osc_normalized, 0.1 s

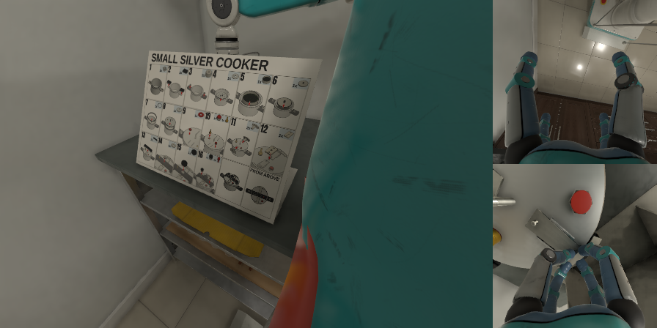R 409 -482 130, 0 0 -100, -8 100 0, 6, tips 0 -9 122, 16 0 123, 0 11 122, -16 0 122. L 301 298 152, 0 0 -100, -50 -87 0, 126, tips 0 73 123, 73 0 123, 0 -73 123, -73 0 123. Base. Head -60 38. Camera 119 -75 295, 39 -68 -62, -87 -50 0

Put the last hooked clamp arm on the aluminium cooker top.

[-0.003, -0.004, 0.000, 0.000, 0.000, 0.000, 1.00, 0.000, 0.000, 0.000, 0.000, 0.000, 0.000, 0.000, 0.000, 0.000, 0.000, 0.000, 0.000, 0.000, 0.000, 0.000, 0.000, 0.000, 0.000, -1.00, 0.000, 0.000, 0.000, 0.000, 0.000, 0.000, 0.000, 0.000, 0.000, 0.000, 0.000, 0.000, 0.000, 0.000, 0.000, 0.000, 0.000]
